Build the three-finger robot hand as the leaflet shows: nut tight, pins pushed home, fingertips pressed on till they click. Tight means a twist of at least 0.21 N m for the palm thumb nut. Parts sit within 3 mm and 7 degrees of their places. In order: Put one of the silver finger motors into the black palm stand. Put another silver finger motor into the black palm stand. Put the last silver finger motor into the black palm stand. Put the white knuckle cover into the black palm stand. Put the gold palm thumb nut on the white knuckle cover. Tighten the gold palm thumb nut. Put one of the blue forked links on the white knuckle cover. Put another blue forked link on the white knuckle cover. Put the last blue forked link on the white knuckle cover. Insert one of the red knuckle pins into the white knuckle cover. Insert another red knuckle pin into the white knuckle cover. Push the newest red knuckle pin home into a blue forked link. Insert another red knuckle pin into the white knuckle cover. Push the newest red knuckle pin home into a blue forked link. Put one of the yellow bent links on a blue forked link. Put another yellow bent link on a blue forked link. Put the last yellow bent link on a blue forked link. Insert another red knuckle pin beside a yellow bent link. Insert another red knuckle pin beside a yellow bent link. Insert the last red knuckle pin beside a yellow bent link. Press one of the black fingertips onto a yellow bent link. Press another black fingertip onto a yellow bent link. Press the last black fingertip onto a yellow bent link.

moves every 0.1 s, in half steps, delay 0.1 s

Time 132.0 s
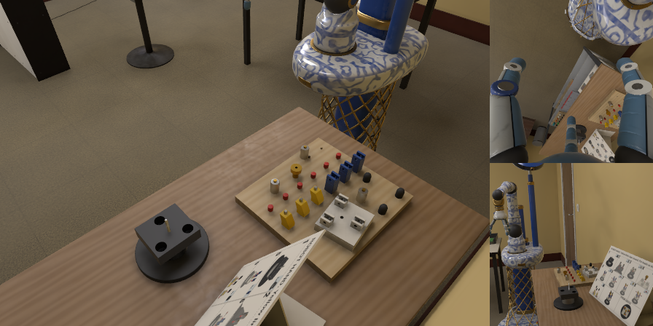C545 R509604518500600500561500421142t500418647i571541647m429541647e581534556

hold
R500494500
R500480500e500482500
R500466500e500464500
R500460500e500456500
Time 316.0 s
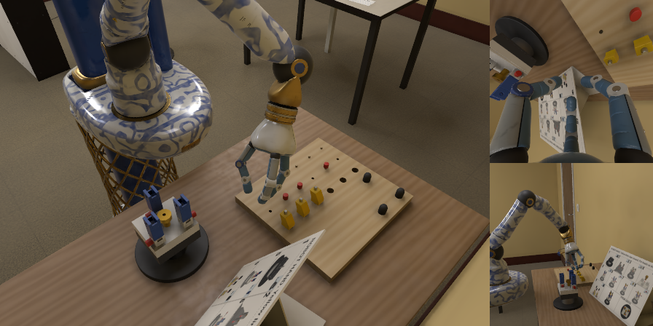C545 R507646372478587456587497451035t500475646i522513647m478513647e458542417

R524504499503558452500
R523506497505558453500
R523508497508560454500
R521508498512562456500
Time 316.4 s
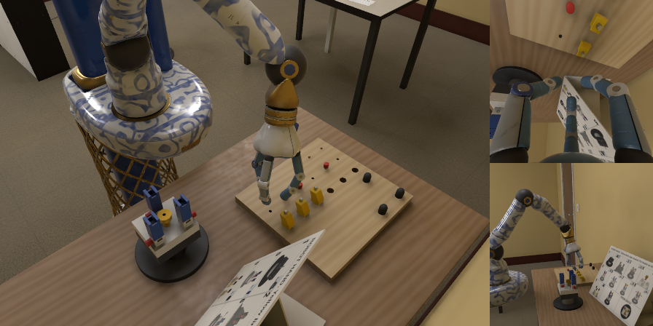C545 R513648372493593464551472419035t500475646i522513647m478513647e456541418

R521510498514562457500
R521514498517562458500
R521518498519558462500e488506481
R519526497518548469500
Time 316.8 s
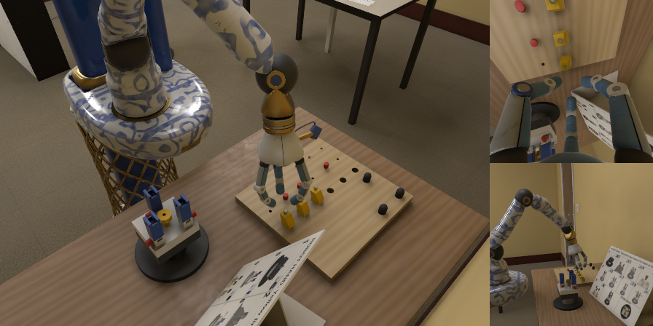C545 R518650372509596473499473404035t500475646i522513647m478513647e454541417

R513534498513536478500
R507530501507520487500
R501520502
hold
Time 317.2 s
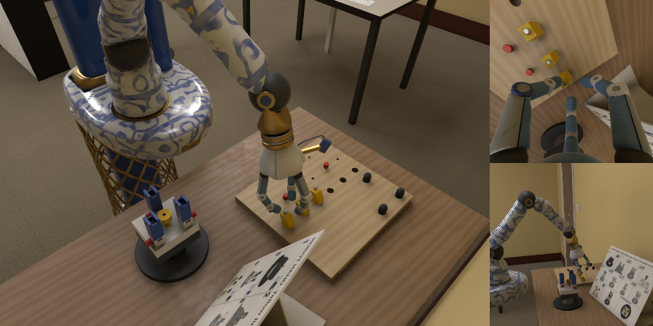C545 R521656372518596479469486406035t500475646i522513647m478513647e454543413

hold
R499500498
hold
R500500500
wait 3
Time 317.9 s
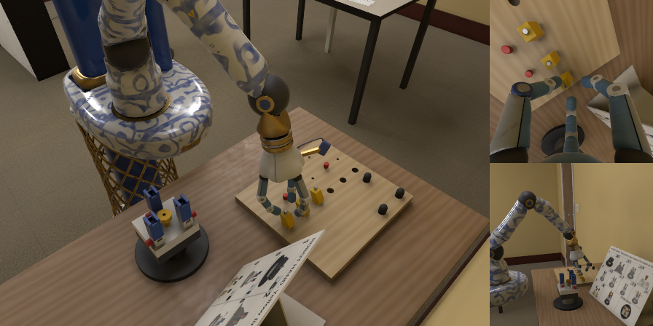C545 R521658372519596479469486406035t500475646i522513647m478513647e455544412

R500506500
R502516499
R502526499
R502534499
R500530500
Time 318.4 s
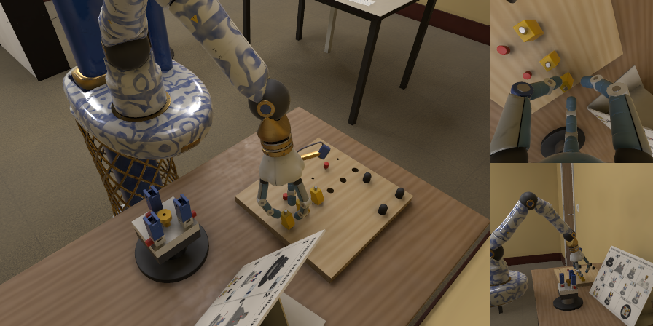C545 R522661372519596479469486406035t500475646i522513647m478513647e457545411

R500520500
R499510503
hold
R500500500
